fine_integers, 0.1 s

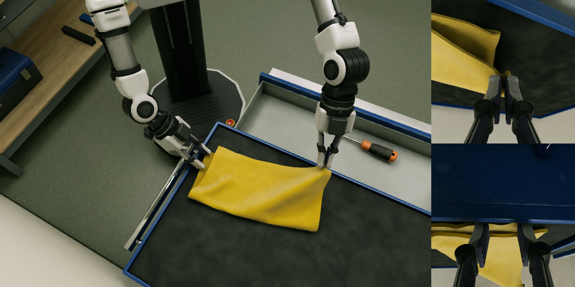R 690 -82 979, 37 49 -79, -80 60 0, 30. L 827 183 1064, 46 -20 -86, 40 92 0, 3. Camera 1087 -117 1766, -47 9 -88, 28 96 -5
68993,-8214,97935,-11341,22607,3809,3047,82667,18302,106353,5356,25614,-1459,346

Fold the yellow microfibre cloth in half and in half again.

70122,-9166,97857,-11448,22578,3845,3039,82426,18043,106342,5126,25743,-1457,0
